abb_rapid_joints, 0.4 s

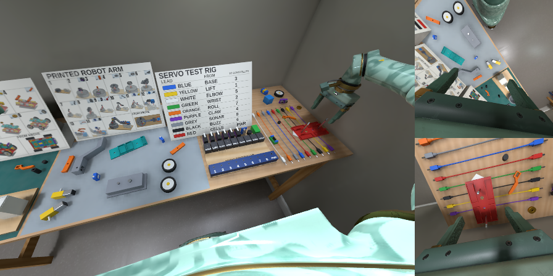R joints 94 66 -102 48 -110 96 -140, 468 -633 117, -1 1 -100, 100 3 -1, 91. L joints 136 69 -100 109 -123 143 -153, 383 360 372, 0 0 -100, -65 76 0, 110. Torso joints 355. Base. Camera 133 -18 535, 60 -15 -78, -24 -97 0
T_ROB_R: MoveAbsJ [94.1,66.3,-101.8,48.2,-110.1,95.9,-139.7], vmax, fine, tool0;
T_ROB_R: g_MoveTo 91.0;
T_ROB_L: MoveAbsJ [135.6,68.9,-100.1,109.1,-123.3,142.7,-152.7], vmax, fine, tool0;
T_ROB_L: g_MoveTo 110.0;
Set_torso [355.3];
Set_base [0.0,0.0,0.0];

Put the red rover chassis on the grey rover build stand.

T_ROB_R: MoveAbsJ [84.2,62.2,-99.1,41.3,-103.9,86.8,-139.0], vmax, fine, tool0;
T_ROB_L: MoveAbsJ [135.6,68.9,-100.1,109.1,-123.3,142.7,-152.8], vmax, fine, tool0;
Set_base [0.2,-0.2,0.0];
